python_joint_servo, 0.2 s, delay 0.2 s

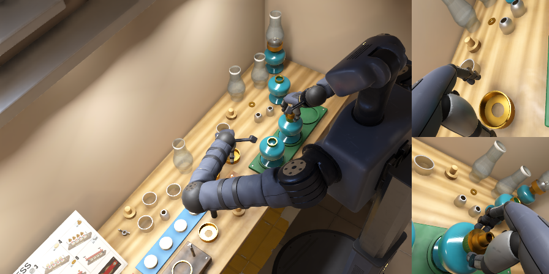R joints 58 50 -93 131 20 -88 98, 417 -169 155, 0 1 -100, 98 -21 0, 37, tips 16 21 124, 23 73 125, 6 73 125, -10 43 56, -22 42 51. L joints 58 35 -92 93 41 -38 34, 526 68 66, 0 0 -100, -75 66 0, 96, tips 15 12 123, 23 -106 124, 6 -106 125, -10 -40 66, -21 -39 59. Torso joints 857. Base. Camera -246 708 1479, 50 -34 -79, -68 -73 -11
right.servo_j([1.009, 0.880, -1.616, 2.291, 0.343, -1.529, 1.716])
right.gripper.move(0.037)
right.move_thumb(0.016, 0.021, 0.124)
right.move_index(0.023, 0.073, 0.125)
right.move_middle(0.006, 0.073, 0.125)
right.move_ring(-0.010, 0.043, 0.056)
right.move_little(-0.022, 0.042, 0.051)
left.servo_j([1.015, 0.612, -1.613, 1.615, 0.713, -0.665, 0.599])
left.gripper.move(0.096)
left.move_thumb(0.015, 0.012, 0.123)
left.move_index(0.023, -0.106, 0.124)
left.move_middle(0.006, -0.106, 0.125)
left.move_ring(-0.010, -0.040, 0.066)
left.move_little(-0.021, -0.039, 0.059)
torso.move(0.857)
base.move(0.000, 0.000, 0.000)

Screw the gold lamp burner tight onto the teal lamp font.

right.servo_j([0.948, 0.734, -1.530, 2.221, 0.403, -1.852, 2.011])
right.gripper.move(0.022)
right.move_thumb(0.016, 0.038, 0.120)
right.move_index(0.022, 0.065, 0.123)
right.move_middle(0.006, 0.065, 0.123)
left.servo_j([1.015, 0.610, -1.613, 1.614, 0.713, -0.667, 0.599])
left.move_thumb(0.015, 0.013, 0.123)
left.move_middle(0.006, -0.107, 0.125)
left.move_ring(-0.010, -0.040, 0.065)
